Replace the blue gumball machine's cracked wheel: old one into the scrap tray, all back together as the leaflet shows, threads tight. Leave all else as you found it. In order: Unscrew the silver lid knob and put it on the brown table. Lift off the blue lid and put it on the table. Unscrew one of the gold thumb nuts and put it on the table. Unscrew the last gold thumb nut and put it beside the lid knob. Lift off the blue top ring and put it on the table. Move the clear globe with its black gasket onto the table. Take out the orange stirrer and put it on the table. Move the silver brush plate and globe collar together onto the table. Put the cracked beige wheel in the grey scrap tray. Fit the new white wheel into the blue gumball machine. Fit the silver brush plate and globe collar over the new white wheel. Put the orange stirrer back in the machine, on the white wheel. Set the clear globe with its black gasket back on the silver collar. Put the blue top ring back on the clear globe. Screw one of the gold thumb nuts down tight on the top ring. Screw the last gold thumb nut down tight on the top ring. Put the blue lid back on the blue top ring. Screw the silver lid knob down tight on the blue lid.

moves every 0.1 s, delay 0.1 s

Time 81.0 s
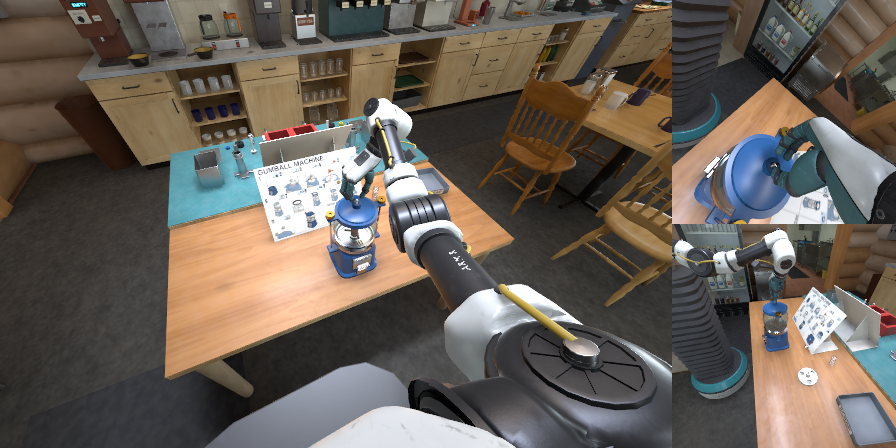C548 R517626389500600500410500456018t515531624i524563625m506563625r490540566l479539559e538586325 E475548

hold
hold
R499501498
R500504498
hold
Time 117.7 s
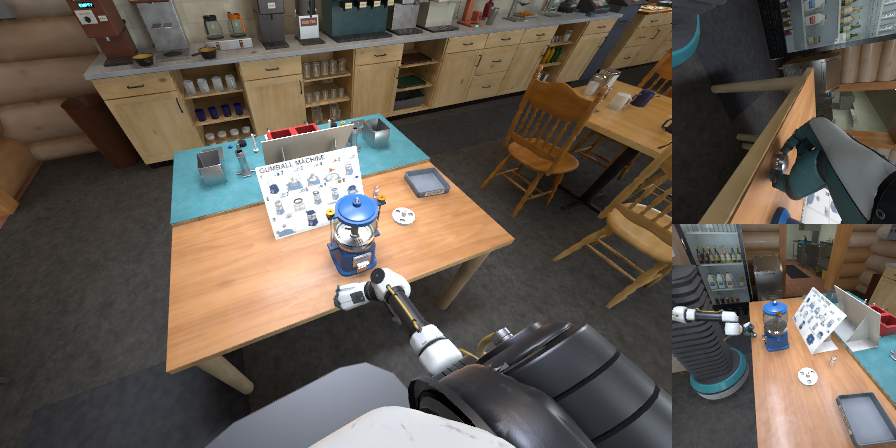C547 R506704348469576557412500453015t516526624i515568625m506545563r490543556l478542551e557630266 E475548

R504468496499501499500t500492500i500507500m500499503r500499502l500499501
R503461499497504499500t500491500i500509500m500499506r500496503l501497503
R503453506494508499500t500494500i500506500r500499505l500498505
R502448514491512499500i500502500m500500506r500499504
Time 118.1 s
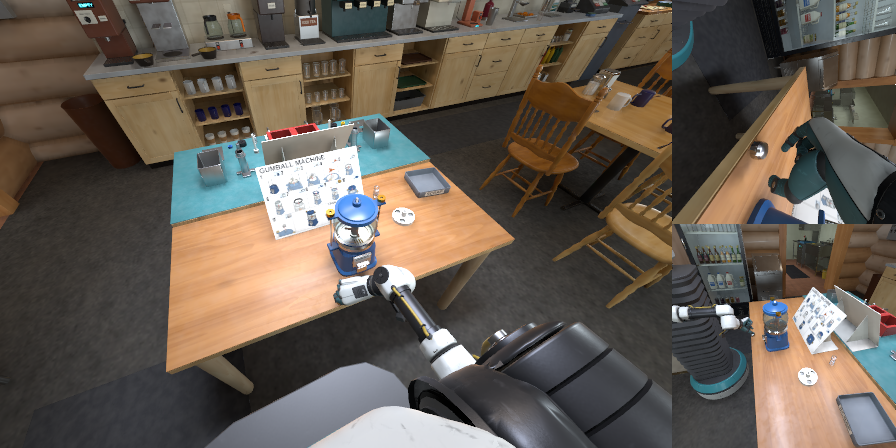C547 R507692347471578556410499456027t516518624i515576625m506544567r490541558l478539553e562629261 E475548

R502444519489514498500m500500506r500500507l500500502
R502445519488514498500l501500502
R502445519488514498500
R502444520488515498500
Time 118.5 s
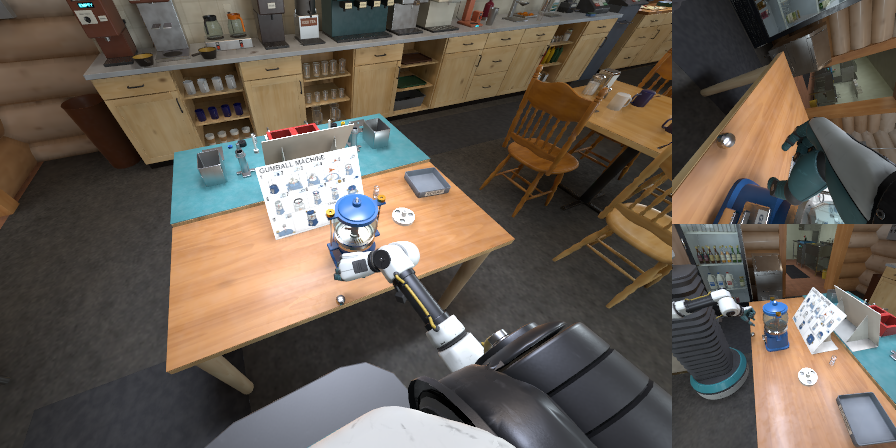C547 R509671354483586549404496473029t516517624i515577625m506544573r490540565l479539557e567627265 E475548

R501442520488515498500r500500501l500500502
R501442519488515498500
R502442519488515498500m500499501l500500502
R503442521488515498500
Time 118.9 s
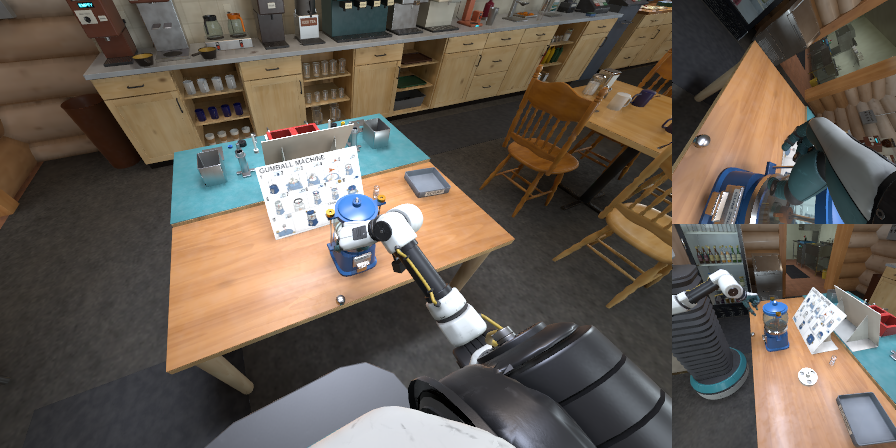C547 R510650361494593537400496493029t516517624i515576625m506544574r490540566l479539559e568624276 E475548

R505445526487515498500
R506449532487516498500
R507458540486517499500
R508467547486517501500
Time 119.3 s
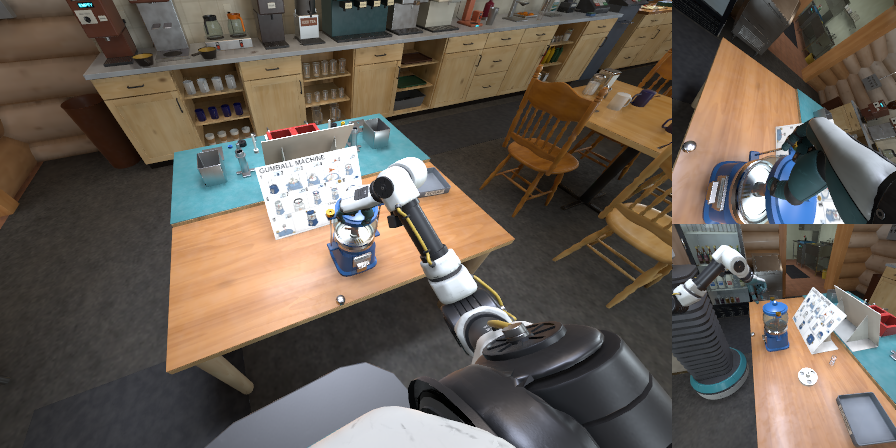C547 R513630371502598520401499515028t516517624i515576625m506543575r490540566l479539559e565617292 E475548

R509479550487516502500
R510488549490515503500
R508495539493511502500
R506497527495508502500
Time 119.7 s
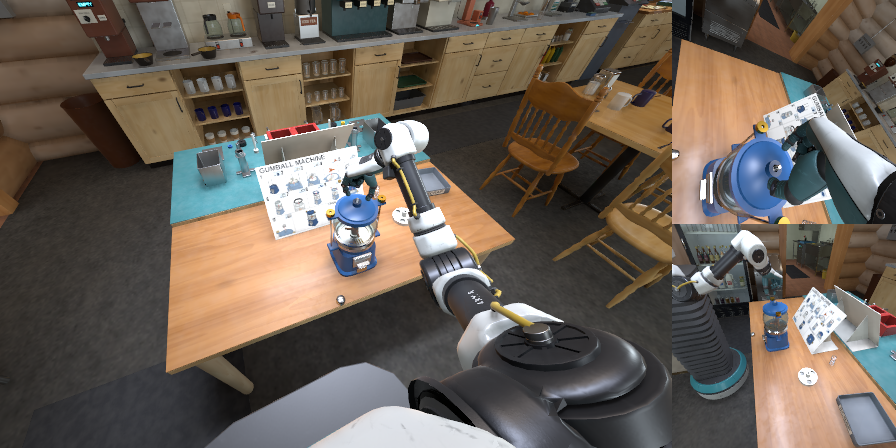C548 R517623389501600503406500535028t516517624i515576625m506543575r490540566l479539559e555607309 E475548

R502498513
hold
hold
hold
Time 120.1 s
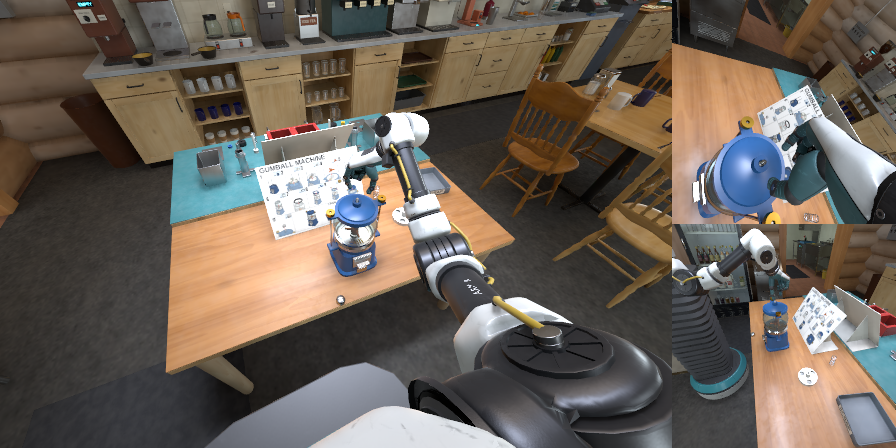C548 R518623395500600499408500540028t516517624i515576625m506543575r490540566l479539559e551601314 E475548

R500499499
hold
Rt499497501i500504501m499500504
Rt499489502i503514502m499504522
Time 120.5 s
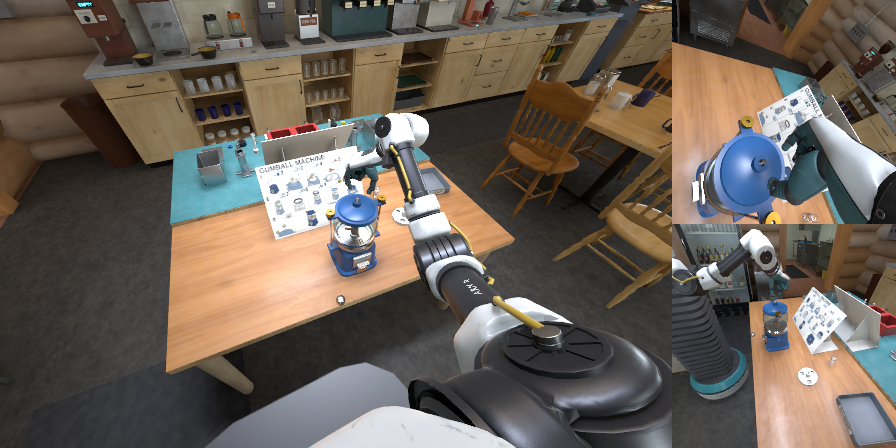C548 R518623395500600500408500540028t516517624i515577625m506543575r490540566l479539559e551602314 E475548

Rt499479501i505520501m498526542
Rt500476498i506523498m500549544
Rt501482497i506517497m500558528
Rm502538509
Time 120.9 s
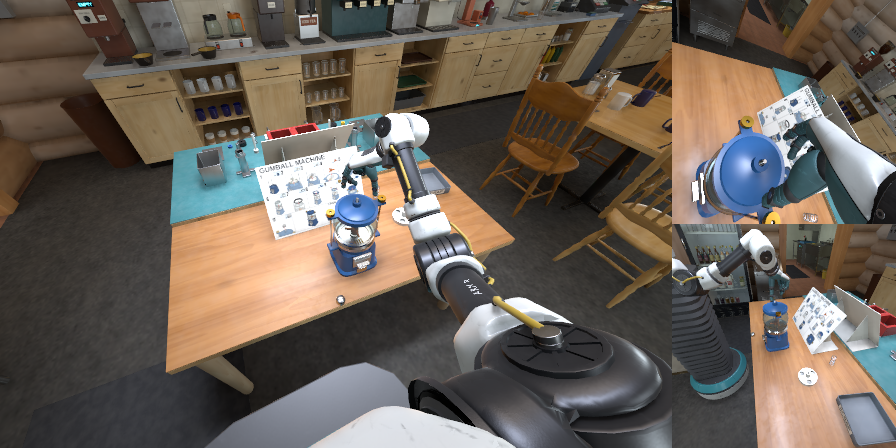C548 R518623395500600500408500540078t515495625i520600626m504575621r490540566l479539559e551602314 E475548

Rm501520501
Rt500498500i501500500m501507500
R499499498t500507501i500495501m501494500
R498503495t500517501i500488501m500488500
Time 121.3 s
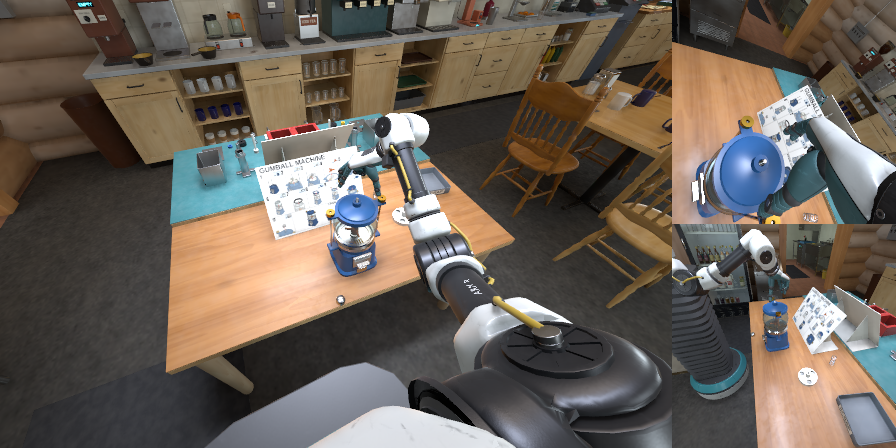C548 R518623395500600500408500540096t515488623i524606624m506605625r490540566l479539559e551602314 E475548

R496508491t500513501i500486501m500488500
R496513489t500510501i500488500m500488500
R496515490t500507500i500488500m500488500
R497518493t500511499i500488500m500488500
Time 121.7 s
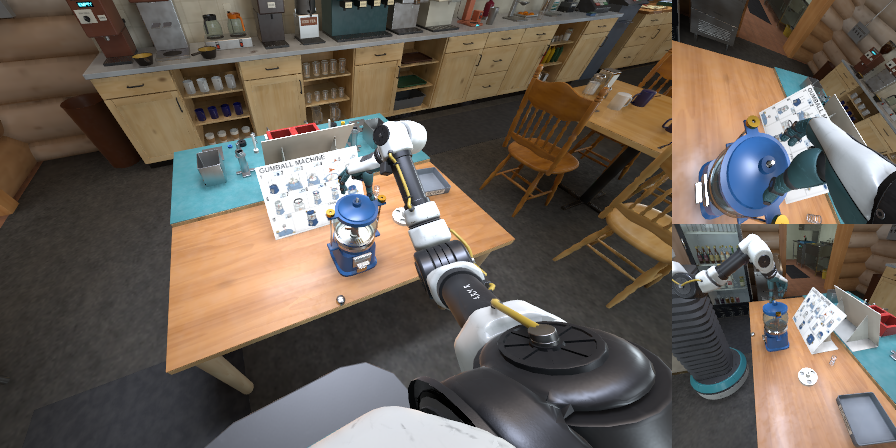C548 R517627392500600500408500540071t515504627i523590625m506590625r490540566l479539559e552604312 E475548

R497517496t500500498i500488500m500489500
R499512498t500508499i500495500m500495500
Rt500503500i500496500m500496500
R500499499t500502500
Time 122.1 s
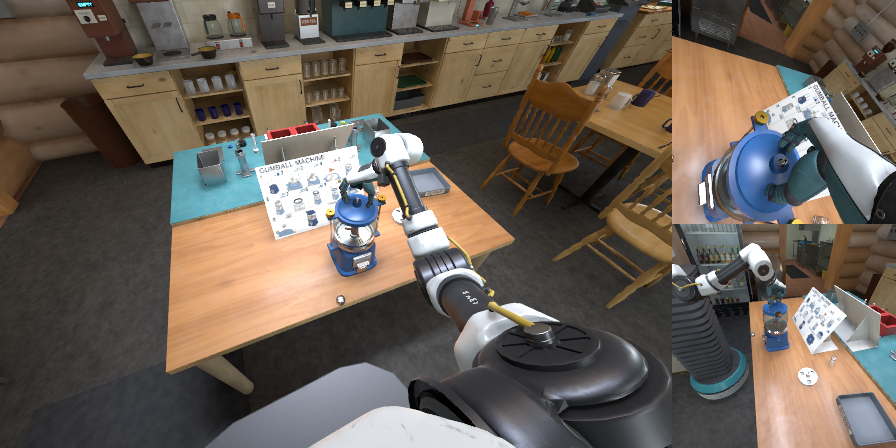C548 R517633391500600500408500540052t515511625i523578625m506578625r490540566l479539559e552607309 E475548

Rt501516498i499489499m500489498r500500498l500500499
Rt500504500i500499500m500499500r499500500l501500500
Rt500504500i500499500m500499500r499500500
Rt499496500i501505500m500505501r500500501l500500501
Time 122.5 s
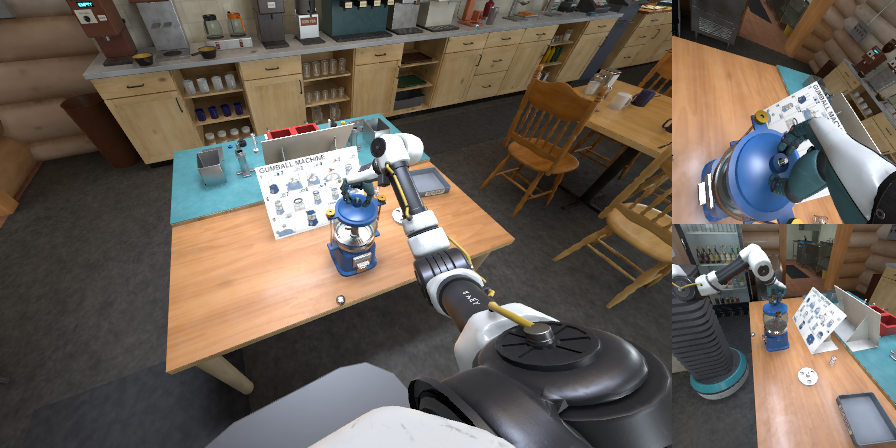C548 R517633391500600500408500540037t516520624i523572625m506572625r490540565l479539559e552607309 E475548

R499497498
Rt500499500
hold
hold
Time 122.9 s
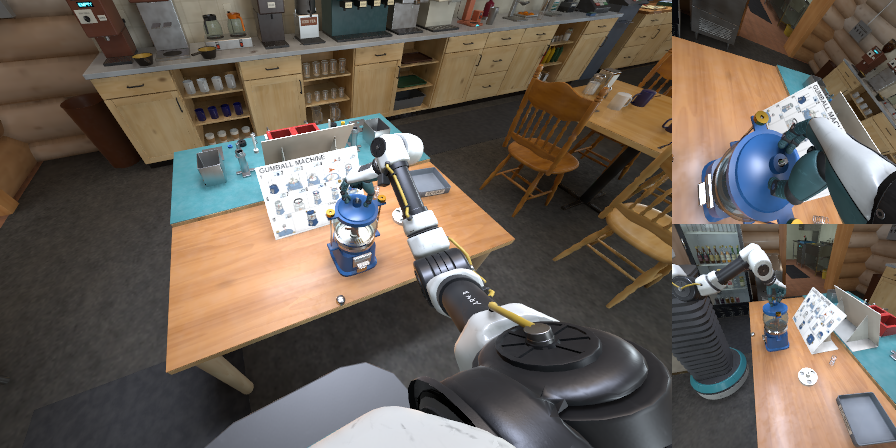C548 R517633391500600500408500540044t515517624i524576625m506576625r490540566l478539560e552607309 E475548

Rt500511500i500490500m500489500
Rt500512500i500489500m500488500
Rt500512500i500489500m500488500
Rt500501500i500499500m500499500
Rt500506498i499499499m500499498r500500498l501500499
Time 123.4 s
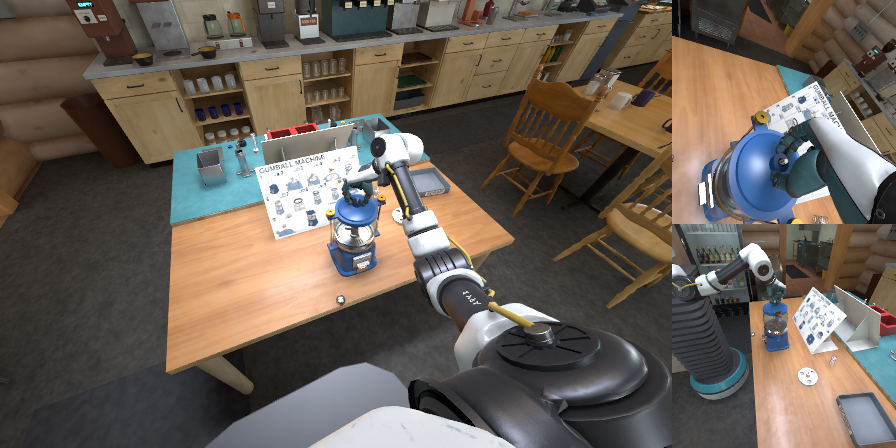C548 R517633391500600500408500540023t515527625i524565625m506565626r490540566l478539560e552607309 E475548

Rt501514495i499496498m500495497r500500497l501500497
Rt502519494i499492498m499492497
R499498498r500500497l501500497
Rt502518494i499491498m500492497r500500497l501500497
R499498498500501500500m500492497
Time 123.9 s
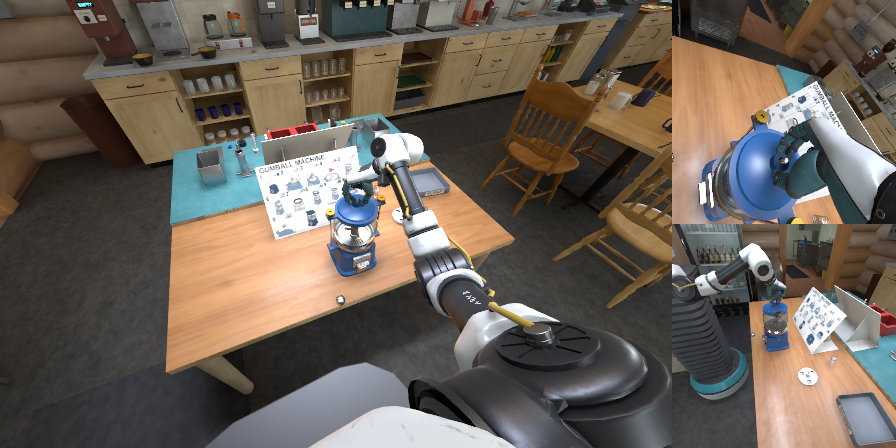C548 R517633391500600500408500540020t515530623i524565625m506563624r490540563l479539557e552607309 E475548

R499494498t502519494i499491497r500500497l500500498
R499488498r500500497l500500498
R499480498l500500498
R499475498
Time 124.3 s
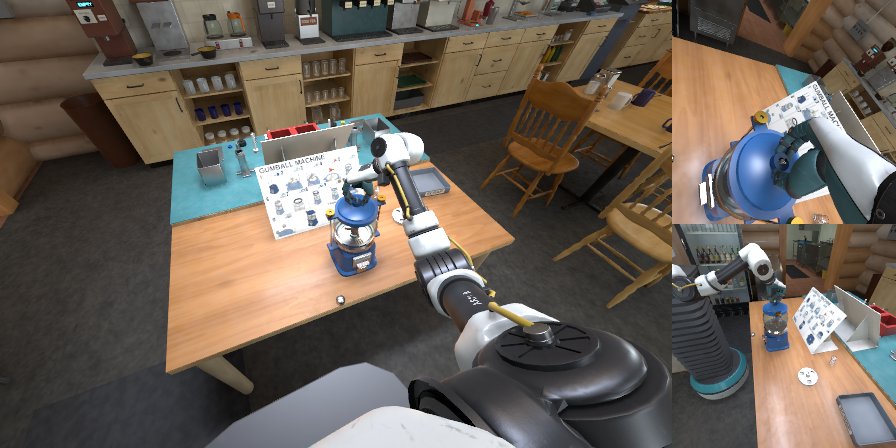C548 R517632391500600499409500540019t515530624i524564624m506563624r490540560l479539554e552607309 E475548

R499472498500499500500i498491498r500501498l500501499
R499470498
R499474498
R500484499r499501499l500501499
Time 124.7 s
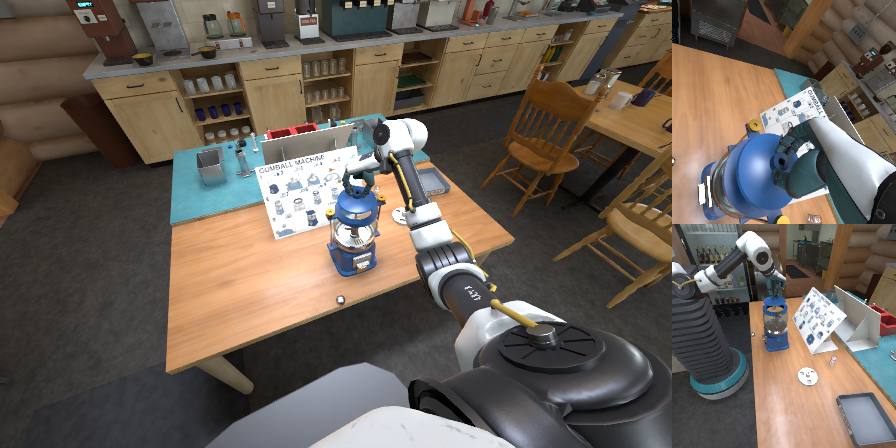C548 R517622391500600500408500540019t515530624i524565625m506563624r491540557l479540552e552604311 E475548

hold
hold
Rt501518494i498490497r500502499l500501499
R498497498
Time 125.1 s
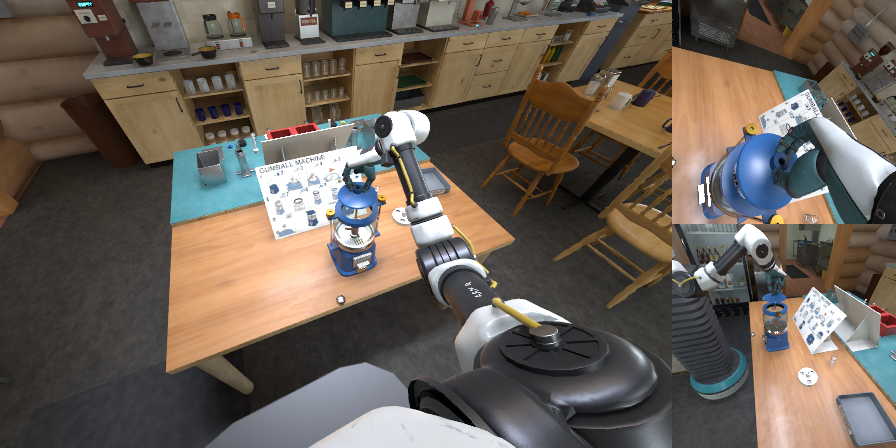C548 R517619391500600499408500540019t515530624i524565625m506564624r490541557l478541551e553603313 E475548

R492494494
R482491490
R469488483
R458487478500501500500
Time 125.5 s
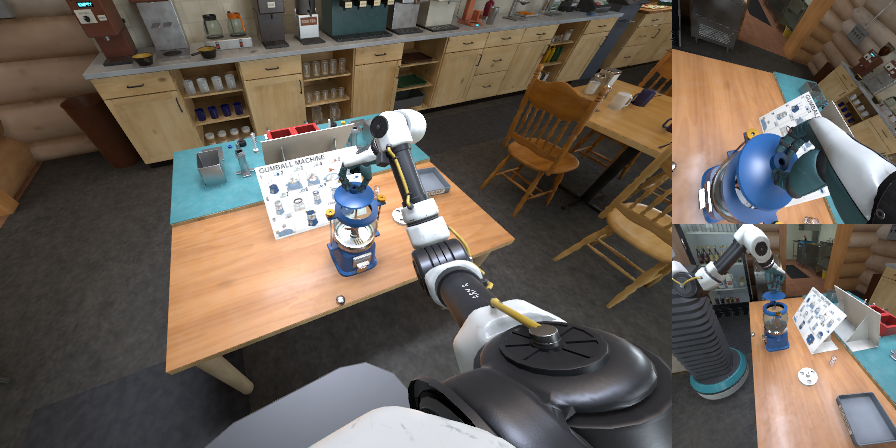C548 R513618389500600500408500540019t515530623i524565625m506564624r490543556l478542551e551604312 E475548

R452487473
R449488470
R449491469
R449496469500501500500
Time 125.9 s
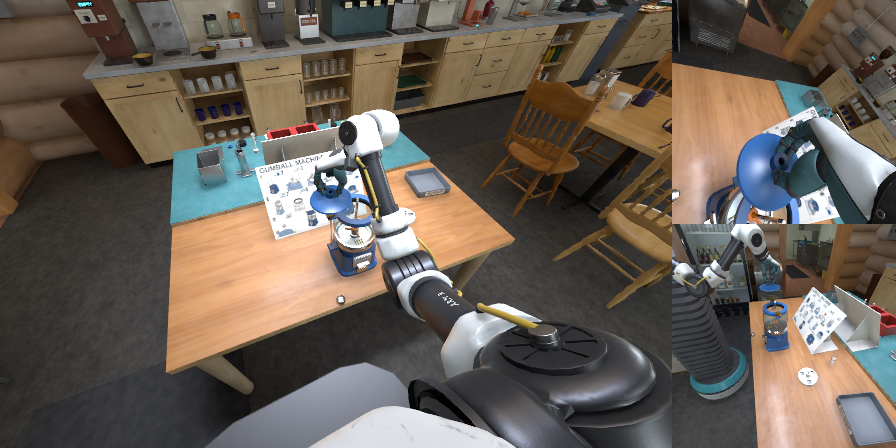C548 R495613379500600500409500541019t515530623i524565625m506564624r490543556l478542551e536609309 E475548

R452507471
R456518474
R468533480
R481544486500501500500
